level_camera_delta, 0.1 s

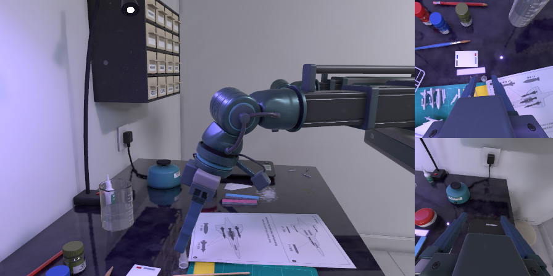R 51 213 1010, -76 64 11, 14 0 99, 80. L -38 284 498, -34 94 5, 15 0 99, 36. Camera 339, 0 21 98, 100 -1 0

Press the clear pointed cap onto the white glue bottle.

R500502500500500500500 L500503500
